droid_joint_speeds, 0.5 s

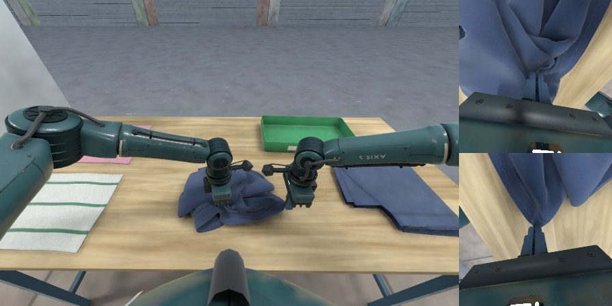R joints 95 42 -119 108 -94 64 -24, 419 -181 854, 0 1 -100, 100 -1 0, 2. L joints 87 15 -111 91 86 -68 -4, 439 27 839, 1 0 -100, -99 -16 -1, 3. Torso joints 407. Base. Head 0 42. Camera 113 0 1342, 74 0 -67, 0 -100 0

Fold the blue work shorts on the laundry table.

[0.00, 0.00, 0.00, 0.00, 0.00, 0.00, 0.00, 0.97, 0.03, 0.02, 0.02, 0.03, 0.02, -0.03, 0.00, 0.72, 0.000, 0.000, 0.000, 0.000, 0.00, 0.00]
